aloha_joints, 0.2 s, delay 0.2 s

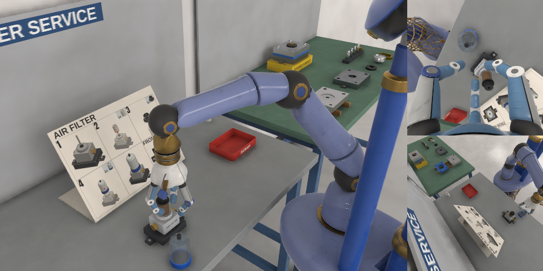R joints -49 33 30 70 -16 81 59, 261 487 1041, 0 0 -100, 95 32 0, 41, tips 0 -30 146, 24 14 146, -25 14 146. Torso joints 480. Base. Camera -380 850 1699, 69 -50 -52, -60 -80 -2
[-0.860, 0.574, 0.527, 1.217, -0.281, 1.420, 1.028, 0.29, 0.000, -0.030, 0.146, 0.024, 0.014, 0.146, -0.025, 0.014, 0.146, 0.480, 0.000, 0.000, 0.000]

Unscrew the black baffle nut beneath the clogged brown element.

[-0.901, 0.598, 0.300, 1.097, -0.172, 1.472, 1.820, 0.20, 0.000, -0.021, 0.144, 0.014, 0.008, 0.143, -0.016, 0.009, 0.143, 0.480, 0.000, 0.000, 0.000]
